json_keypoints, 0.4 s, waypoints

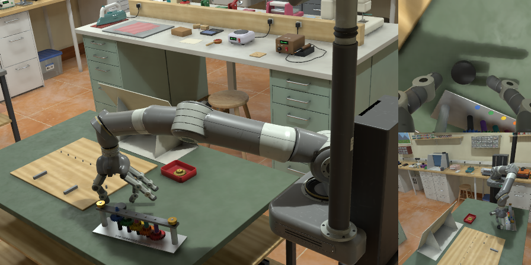R 729 240 56, -1 0 -100, -77 -64 0, 67, tips 0 -46 176, 30 124 157, 0 44 178, -30 124 157. Base. Camera -591 1182 1042, 63 -65 -43, -74 -66 -8
{"arm": {"points": [729.5, 239.3, 176.3, 762.2, 267.5, 56.2, 695.2, 211.6, 56.5], "thumb": [0.0, -46.4, 175.9], "index": [30.3, 124.2, 157.2], "middle": [0.0, 44.2, 177.9], "ring": [-30.3, 124.1, 157.0]}, "base": [0.0, 0.0, 0.000]}

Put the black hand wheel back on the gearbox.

{"arm": {"points": [728.7, 240.1, 172.4, 761.5, 267.8, 52.4, 695.3, 212.9, 52.4], "thumb": [0.0, -44.6, 175.9], "index": [30.3, 124.2, 157.1], "middle": [0.0, 42.4, 177.9], "ring": [-30.3, 124.6, 156.5]}}
